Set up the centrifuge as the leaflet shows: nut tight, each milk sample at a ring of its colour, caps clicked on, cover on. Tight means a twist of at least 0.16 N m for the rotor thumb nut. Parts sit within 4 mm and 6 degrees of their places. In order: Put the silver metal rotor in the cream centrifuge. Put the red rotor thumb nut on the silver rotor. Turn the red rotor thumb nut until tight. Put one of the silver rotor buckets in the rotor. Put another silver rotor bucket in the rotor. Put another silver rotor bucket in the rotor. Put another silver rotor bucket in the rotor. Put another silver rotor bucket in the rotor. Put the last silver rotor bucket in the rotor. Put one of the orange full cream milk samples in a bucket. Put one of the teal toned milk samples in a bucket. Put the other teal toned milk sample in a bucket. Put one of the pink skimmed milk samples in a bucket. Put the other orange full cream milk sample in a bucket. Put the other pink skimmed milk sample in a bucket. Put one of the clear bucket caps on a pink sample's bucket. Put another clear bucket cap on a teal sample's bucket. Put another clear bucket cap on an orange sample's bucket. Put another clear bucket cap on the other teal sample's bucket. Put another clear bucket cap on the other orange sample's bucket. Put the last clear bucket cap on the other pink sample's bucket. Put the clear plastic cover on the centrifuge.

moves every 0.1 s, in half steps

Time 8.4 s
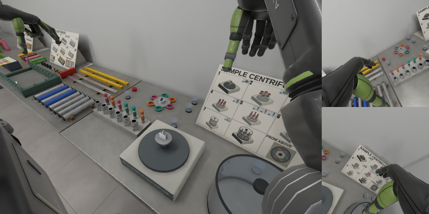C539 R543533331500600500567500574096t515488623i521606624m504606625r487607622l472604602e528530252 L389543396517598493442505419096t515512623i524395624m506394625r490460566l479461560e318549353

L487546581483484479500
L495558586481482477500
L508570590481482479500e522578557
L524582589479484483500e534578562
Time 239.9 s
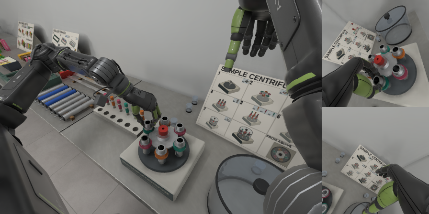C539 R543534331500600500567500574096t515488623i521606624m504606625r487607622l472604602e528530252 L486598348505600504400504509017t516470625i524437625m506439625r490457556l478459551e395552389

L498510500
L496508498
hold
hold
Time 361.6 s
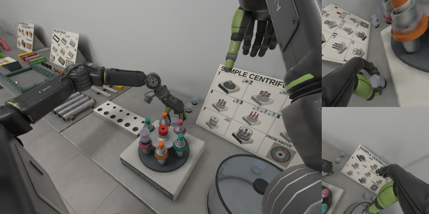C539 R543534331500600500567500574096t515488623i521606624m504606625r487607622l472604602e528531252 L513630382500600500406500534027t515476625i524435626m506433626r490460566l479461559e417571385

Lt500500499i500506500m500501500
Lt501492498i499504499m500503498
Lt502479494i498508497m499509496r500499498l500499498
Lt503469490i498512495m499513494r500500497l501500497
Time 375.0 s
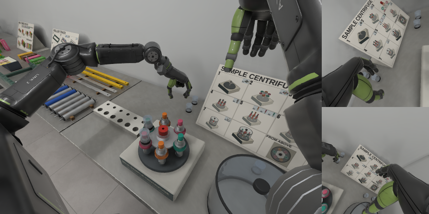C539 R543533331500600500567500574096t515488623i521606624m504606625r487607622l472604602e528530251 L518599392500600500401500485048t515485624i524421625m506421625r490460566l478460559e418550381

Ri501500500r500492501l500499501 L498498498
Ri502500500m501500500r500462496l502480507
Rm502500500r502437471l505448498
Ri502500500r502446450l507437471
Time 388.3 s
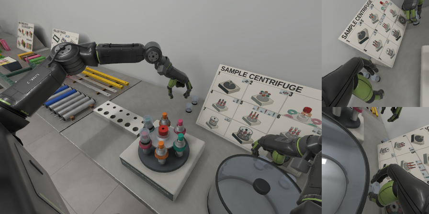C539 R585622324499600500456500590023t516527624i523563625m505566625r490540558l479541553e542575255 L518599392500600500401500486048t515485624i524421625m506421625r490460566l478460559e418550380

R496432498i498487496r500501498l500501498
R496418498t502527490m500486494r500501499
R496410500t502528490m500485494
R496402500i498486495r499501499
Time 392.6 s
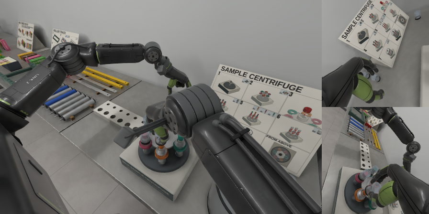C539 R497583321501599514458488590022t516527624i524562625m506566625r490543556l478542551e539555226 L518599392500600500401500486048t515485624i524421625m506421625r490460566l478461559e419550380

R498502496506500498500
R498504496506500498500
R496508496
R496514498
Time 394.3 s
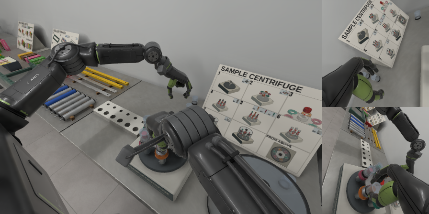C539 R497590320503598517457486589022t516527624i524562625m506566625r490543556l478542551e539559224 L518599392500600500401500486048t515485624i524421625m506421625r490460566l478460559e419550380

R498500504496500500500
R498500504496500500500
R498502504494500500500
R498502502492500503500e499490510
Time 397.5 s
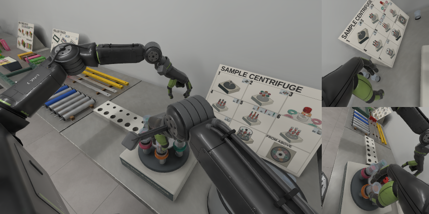C539 R498594321501600504458497591022t515527624i524562625m506566625r490543556l478542551e540556230 L518599392500600500401500486048t515485624i524421625m506421625r490460566l478460559e419550380

hold
hold
hold
R496500500
R496504500
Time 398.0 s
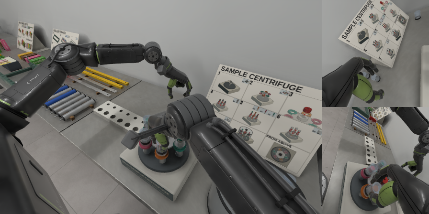C539 R498593321501600504458497591022t515527624i524562625m506566625r490543556l478542551e540556230 L518599392500600500401500486048t515485624i524421625m506421625r490460566l478460559e419550380

R496506500
R498504500
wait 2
Rt502516496i499493498m500491497
Rt500499500i500499500m500499500
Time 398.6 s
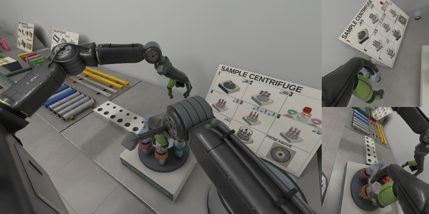C539 R497594321501600504458497591023t515527624i524562625m506566625r490543556l478542551e540557230 L518599392500600500401500486048t515485624i524421625m506421625r490460566l478460559e419550380

Rt500498500i500502500m500502500
Rt500496500i500504500m500504500
Rt500491500i500512500m500510500r500499502l500499501
Rt500488500i500516500m500514500r500498506l500499504
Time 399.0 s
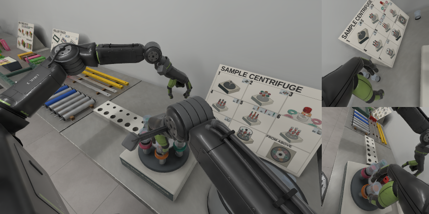C539 R498594321501600504458497591037t515520624i524570625m506574625r490542557l478541552e540557230 L518599392500600500401500486048t515485624i524421625m506421625r490460566l478460559e419550380

Rt500492500i499511500m500508500r500499504l500499503
Rt500497500m500502500r500499503l501499505
Rr500499505l500500503
Rt500501500l500500503
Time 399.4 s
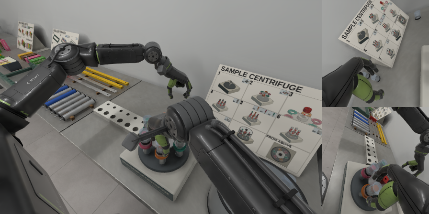C539 R498594321501600504458497591049t515515624i523578625m506578625r490540563l478540557e540557230 L518599392500600500401500486048t515485624i524421625m506421625r490460566l478460559e419550380

Rr500500504l500500502
hold
R496492498
R496482498r500500501l501500501
R496470500
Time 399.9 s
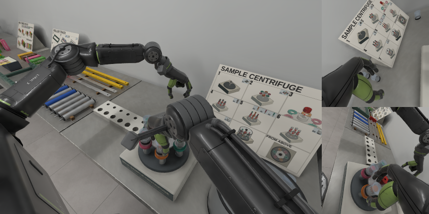C539 R497593321501600504458497591048t515515624i523578625m506578625r490540566l478540559e540556230 L518599392500600500401500486048t515485624i524421625m506421625r490460566l478460559e419550380

R496460500l500499501
R506456498500502500500l500499501
R522456497500504500500e496486492
R546468495500508500500
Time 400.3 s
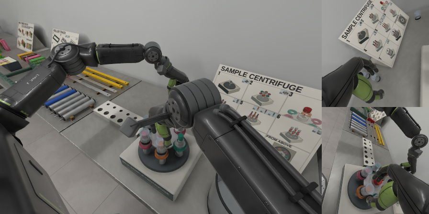C539 R500584321501600504459497591048t515515624i523578625m506578625r490540566l479539560e539553230 L518599392500600500401500486048t515485624i524421625m506421625r490460566l478460559e419550380

R568484494500512500500
R586496493498516500500
R596498492498518500500
R598498492498518500500
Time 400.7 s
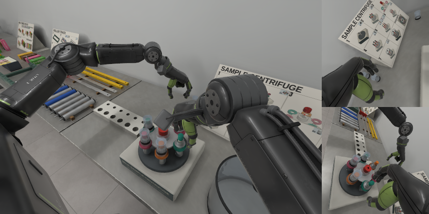C539 R515582320501600503468497595048t515515624i523578625m506578625r490540566l479539560e539556225 L518599392500600500401500486048t515485624i524421625m506421625r490460566l478460559e419550380

R596498492500518500500e499508484
R594496492500518500500
R596496492498518498500
R598498490498518498500
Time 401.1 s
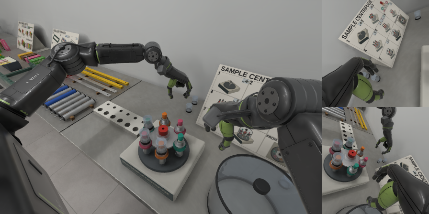C539 R539582318500600502482498598048t515515624i523578625m506578625r490540566l479539560e539558222 L518599392500600500401500486048t515485624i524421625m506421625r490460566l478460559e419550380

R598498490500518500500
R599496488500518500500
R599494488498516498500e501494516
R597494488498516498500
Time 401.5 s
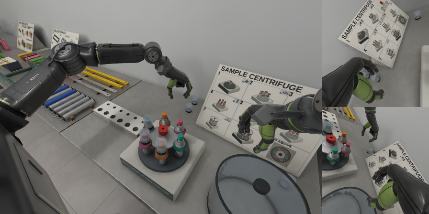C539 R558582315500600502494498600048t515515624i523578625m506578625r490540566l479539560e540559224 L518599392500600500401500486048t515485624i524421625m506421625r490460566l478460559e419550380

R597494488500518498500
R598494492500518498500
R598496494498518500500
R598500496498518500500
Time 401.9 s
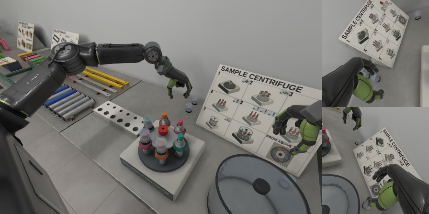C539 R583582313499600501508499600048t515515624i523578625m506578625r490540566l479539560e541558232 L518599392500600500401500486048t515485624i524421625m506421625r490460566l478461559e419550380

R598506494498518498500
R582526493500516498500
R556556492500512498500e504516532
R530578494
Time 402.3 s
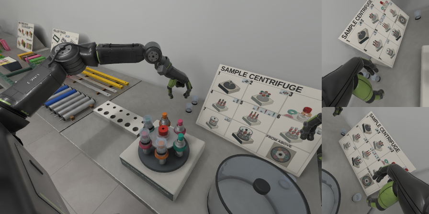C539 R600588312499600500519500598048t515515624i523578625m506578625r490540566l479539560e541559243 L518599392500600500401500486048t515485624i524421625m506421625r490460566l478460559e418550380

R508586496
R498584498
R498578498
R498568500
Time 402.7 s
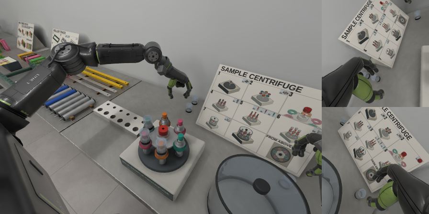C539 R602607311500600500520500598048t515515624i523578625m506578625r490540566l479539560e543567239 L518599392500600500401500486048t515485624i524421625m506421625r490460566l478460559e418550380

R496556500
R496546500e502516500
R498540500
R498532500
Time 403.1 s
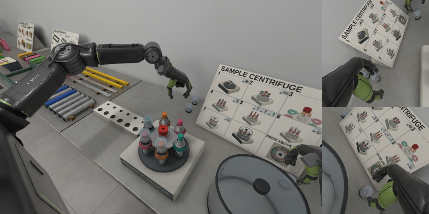C539 R602618311500600500520500598048t515515624i523578625m506578625r490540566l479539560e543572238 L518599392500600500401500486048t515485624i524421625m506421625r490460566l478460559e418551380

R498522498
R498512498
hold
R496498500
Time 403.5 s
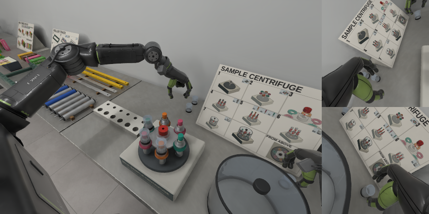C539 R602622311500600500520500598048t515515624i523578625m506578625r490540566l479539560e543573238 L518599392500600500401500486048t515485624i524421625m506421625r490460566l478461559e418550380

hold
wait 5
R496504500
R496512500
R496518500
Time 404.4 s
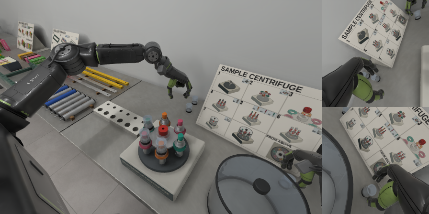C539 R602624311500600500520500598048t515515624i523578625m506578625r490540566l479539560e543574238 L518599392500600500401500486048t515485624i524421625m506421625r490460566l478460559e418550380

R496518500
R496518500
R498516500
R498512500
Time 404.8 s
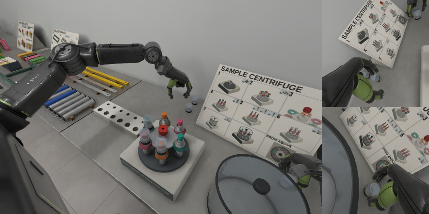C539 R602628311500600500520500598048t515515624i523578625m506578625r490540566l479539560e543576238 L518599392500600500401500486048t515485624i524421625m506421625r490460566l478460559e418550380

R496508500
R496504498
hold
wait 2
Rt500505500i500495500m500495500
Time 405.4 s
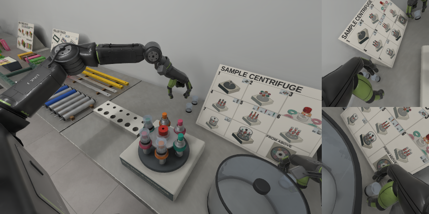C539 R602630311500600500520500598048t515515624i523578625m506578625r490540566l479539560e543577238 L518599392500600500401500486048t515485624i524421625m506421625r490460566l478460559e418550380

hold
Rm500495500
Rt500504500i500495500m500495500
Rm500495500
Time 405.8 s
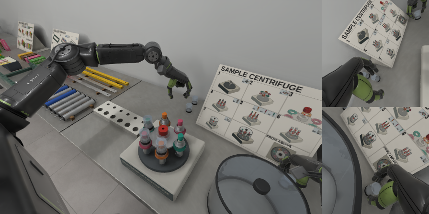C539 R602630311500600500520500598037t515520624i523573625m506572626r490540566l479539560e543577238 L518599392500600500401500486048t515485624i524421625m506421625r490460566l478460559e418550380

Rt500503500i500496500m500495500
Rt500503500i500496500m500495500
Rt500504500i500496500m500495500
Ri500496500m500495500
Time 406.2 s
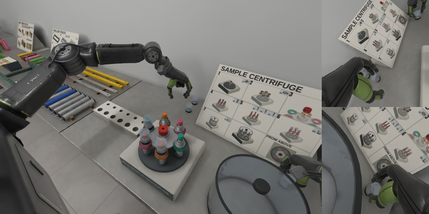C539 R602630311500600500520500598029t515523624i523567625m506567626r490540566l479539560e543577238 L518599392500600500401500486048t515485624i524421625m506421625r490460566l478460559e418550380

Rt500499500i500495500m500499499
hold
Ri500495500
Ri500495500
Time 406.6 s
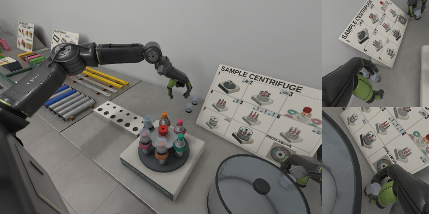C539 R602630311500600500520500598028t515522624i523563625m506566625r490540566l479539560e543577238 L518599392500600500401500486048t515485624i524421625m506421625r490460566l478461559e418550380

Rt500501500i500499500
Rt501511498i499497499m500496499r500500499l500500499
R496492500t501518497i499495498m500494498r500500497l501500497
R498482500t501516497i499494498m500494498
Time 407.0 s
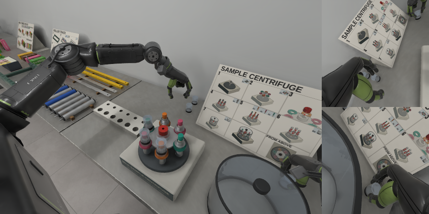C539 R602629311500600500520500598024t515524624i523562626m506565625r490540565l479539559e543577238 L518599392500600500401500486048t515485624i524421625m506421625r490460566l478460559e418550380

R498468500t501517496i499491497m500492497r500500497l501501497
R496458500t502519494i498489496m500490496r500500497l501500497
R496446500t502521494r500500497
R496434498t502523494i498487496m500488496r500500497l500500498e498468506
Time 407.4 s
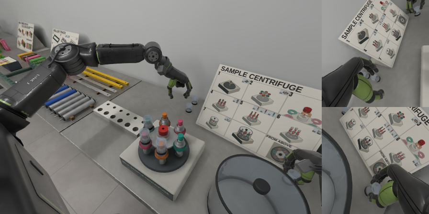C539 R602622311500600500520500598023t515525624i523561625m506565625r490540561l480539555e543574238 L518599392500600500401500486048t515485624i524421625m506421625r490460566l478460559e418550380

R498420500r500500497l500500498
R498408500t502523493l500500498
R496398500
R496394498r500501498l500501498
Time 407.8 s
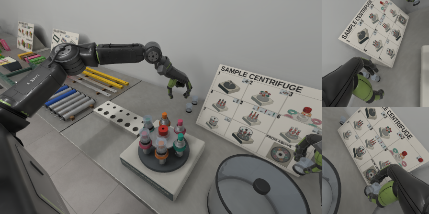C539 R603603311500600500520500598023t515525624i524561626m507564625r490540559l479539553e542566241 L518599392500600500401500486048t515485624i524421625m506421625r490460566l478460559e418551380

R490392499
R476394502500498500500e489450519
R452410507502492500500m499488495r499501499l500501499
R423440511502486498500
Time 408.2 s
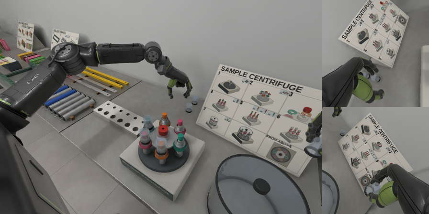C539 R598582312500600501517499598023t515525624i524561626m507565625r490541557l479540551e541556242 L518599392500600500401500486048t515485624i524421625m506421625r490460566l478460559e418550380

R405470514504482498500t502525492m499487495r500502499l500501500
R395486517504478498500l500501500
R393496519504478498500t503528491i498486495m499486494r500502499e497506454
R393502519506478500500t503530489i497484494m499485493
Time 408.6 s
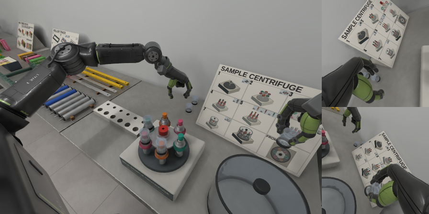C539 R577578315502600503503496600022t515525624i524561626m506564625r490543556l478542551e540557230 L518599392500600500401500486048t515485624i524421625m506421625r490460566l478460559e419550380

R393502519506478500500t503532488i497484493m499484493
R393500519504478500500m500484493
R391498521504478500500
R389500521506478500500e497498490
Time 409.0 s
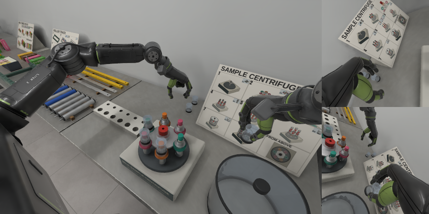C539 R558578319503600507489494599022t515526624i524560625m506564625r490543556l478542551e540558225 L518599392500600500401500486048t515485624i524421625m506421625r490460566l478460559e419550380

R389502521506478500500
R393500519504478500500
R397498519504480500500t503529490i498486495m499486494
R403500518504480498500t502525492i498487496m499487495
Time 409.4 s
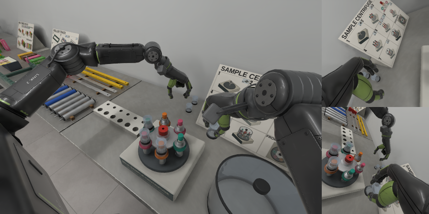C539 R532579324502599511471490595022t515525624i524560625m506564625r490543556l478542551e540558225 L518599392500600500401500486048t515485624i524421625m506421625r490460566l478460559e419550380

R413500518504482498500t502524492i498488496m500488495e499490514
R425500513504486500500t502522493i497489496
R437500510504488500500
R452504507502490500500t502523493
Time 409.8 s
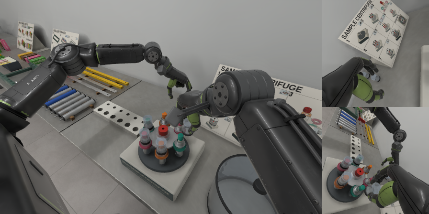C539 R517579327502599514462488592022t515525624i524560625m507564625r490543556l478542551e539556228 L518599392500600500401500486048t515485624i524421625m506421625r490460566l478460559e419551380

R468512504502494500500
R484514503
R494512500
hold
